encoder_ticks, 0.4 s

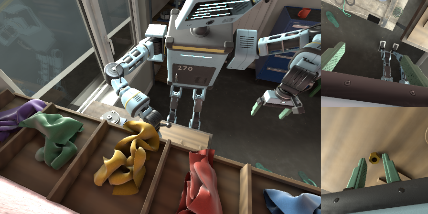R joints 107 33 -109 92 -94 69 -66, 508 -174 854, 0 0 -100, 81 59 0, 32. L joints -10 127 36 110 120 -80 38, 433 340 1122, 0 0 -100, 0 -100 0, 110. Torso joints 459. Base. Camera 940 -54 1685, -63 -12 -76, -18 98 -1
3265,2422,808,3096,983,2838,1301,32,1929,3495,2459,3294,3411,1142,2478,110,459,0,0,2048

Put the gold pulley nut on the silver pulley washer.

3249,2418,804,3086,972,2824,1299,32,1928,3495,2459,3295,3411,1142,2478,110,459,0,0,2048
